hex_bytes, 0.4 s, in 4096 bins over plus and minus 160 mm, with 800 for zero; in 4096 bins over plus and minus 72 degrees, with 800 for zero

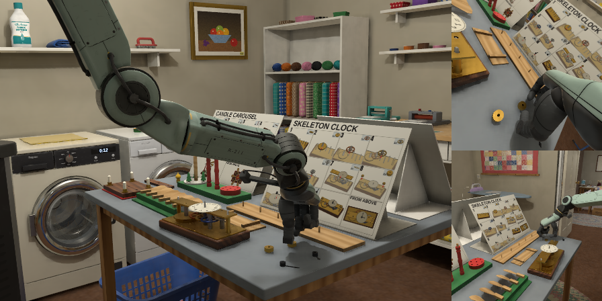R 153 396 1058, 0 100 0, 41 0 91, 17, tips 22 31 129, 23 82 130, 8 53 89, -13 49 80. Base. Camera 415, 0 16 99, 100 3 0

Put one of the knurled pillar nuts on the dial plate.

8338368F4800800800DA7800800800800800800800800800800800800800800800
